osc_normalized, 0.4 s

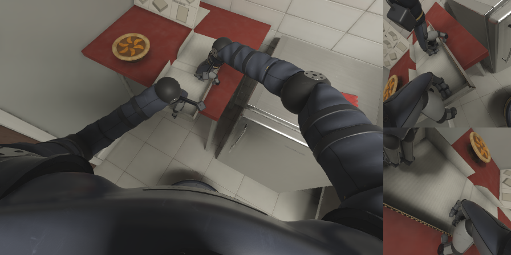R 618 26 865, 1 -34 -94, 38 87 -31, 27, tips 16 17 107, 17 74 104, 6 44 74, -10 40 66, -21 39 60. L 435 130 891, -20 17 -97, -96 17 22, 27, tips 15 -17 125, 21 -59 121, 5 -59 119, -10 -41 66, -21 -39 59. Base. Head 11 66. Camera 100 11 1499, 41 8 -91, 18 -98 0

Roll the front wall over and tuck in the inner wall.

[0.000, -0.004, 0.001, 0.000, 0.000, 0.000, 0.21, 0.000, 0.000, 0.000, 0.003, -0.006, 0.004, 0.000, 0.000, 0.000, 0.000, 0.000, 0.000, 0.000, 0.000, 0.000, -0.106, 0.023, 0.008, -0.004, 0.107, 0.004, 0.38, 0.000, 0.000, 0.000, 0.011, -0.077, 0.029, 0.007, -0.070, 0.030, 0.000, 0.000, 0.000, 0.000, 0.000, 0.000, 0.000, 0.000, 0.000, 0.000, 0.000]
